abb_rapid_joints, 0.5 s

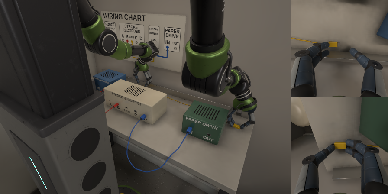R joints 4 12 63 -42 -74 -83, 519 -323 20, 2 0 -100, -1 100 0, 25, tips 0 -20 144, 12 23 146, -12 22 146. L joints -3 19 58 -41 -80 -77, 576 265 53, 5 0 -100, -1 100 0, 52, tips 0 35 146, 12 -34 146, -12 -34 147. Torso joints 749. Base. Camera -239 -347 561, 69 50 -52, 58 -82 -2
T_ROB_R: MoveAbsJ [4.2,11.6,62.9,-41.6,-74.2,-82.5], vmax, fine, tool0;
T_ROB_R: g_MoveTo 25.5;
T_ROB_R: Set_thumb [0.0,-20.1,144.2];
T_ROB_R: Set_index [11.5,23.3,146.0];
T_ROB_R: Set_middle [-11.5,21.7,145.9];
T_ROB_L: MoveAbsJ [-3.2,19.2,58.2,-40.6,-80.4,-77.3], vmax, fine, tool0;
T_ROB_L: g_MoveTo 52.1;
T_ROB_L: Set_thumb [0.0,35.4,145.6];
T_ROB_L: Set_index [11.5,-33.6,146.3];
T_ROB_L: Set_middle [-11.5,-34.0,146.6];
Set_torso [748.9];
Set_base [0.0,0.0,0.0];

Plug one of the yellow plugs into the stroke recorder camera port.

T_ROB_R: MoveAbsJ [4.2,11.7,62.7,-41.4,-74.2,-82.5], vmax, fine, tool0;
T_ROB_R: g_MoveTo 10.9;
T_ROB_R: Set_thumb [0.0,-13.1,142.2];
T_ROB_R: Set_index [11.5,18.0,144.8];
T_ROB_R: Set_middle [-11.5,16.5,144.9];
T_ROB_L: MoveAbsJ [-5.2,25.5,42.7,-40.9,-77.3,-67.8], vmax, fine, tool0;
T_ROB_L: Set_thumb [0.0,35.6,145.7];
T_ROB_L: Set_index [11.5,-33.7,146.2];
T_ROB_L: Set_middle [-11.5,-34.4,146.5];
